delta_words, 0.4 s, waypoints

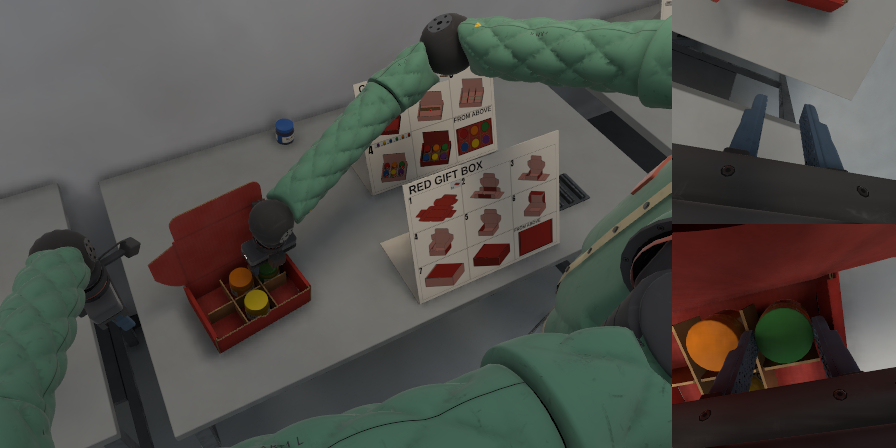R -123 1011 652, -12 98 17, 82 0 57, 52. L -354 859 439, 11 99 8, 57 0 -82, 32. Base. Camera 1076, 3 80 61, 100 -4 0

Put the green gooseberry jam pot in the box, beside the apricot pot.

R down 2 close 10 L right 0 B500500500
